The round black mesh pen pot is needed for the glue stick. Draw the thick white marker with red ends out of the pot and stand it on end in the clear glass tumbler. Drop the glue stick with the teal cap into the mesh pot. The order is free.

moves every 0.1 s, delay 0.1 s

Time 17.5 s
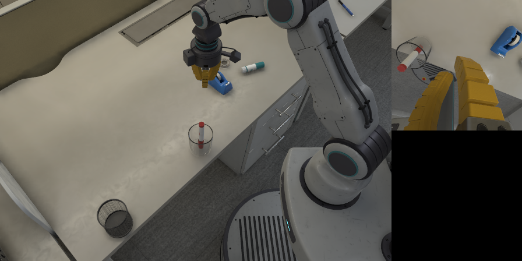C556 R510685422500600500509500600014e547587382

R535509538500510500500
R535509539500510500512
R536509539500510500500
R536509539501510500506
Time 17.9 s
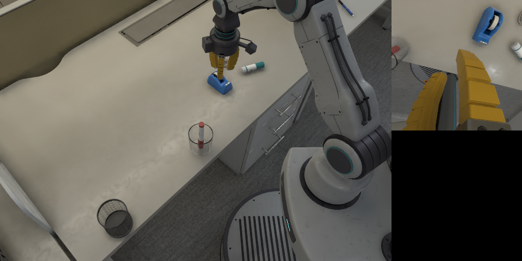C556 R525689439500600500524500597038e554592393

R536509539501510500500
R535509538500510500506
R535510538500510500500
R535510538501510500506
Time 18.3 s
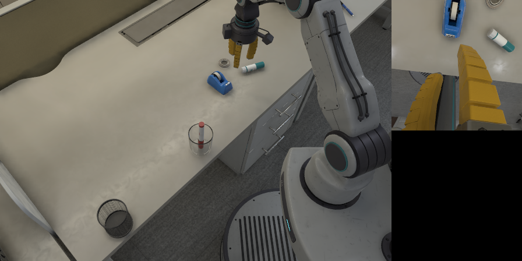C556 R542693456500600499539501592052e562601404

R535512538501510500500
R534515537501511500503
R531524533501511500500
R525533528501509500500
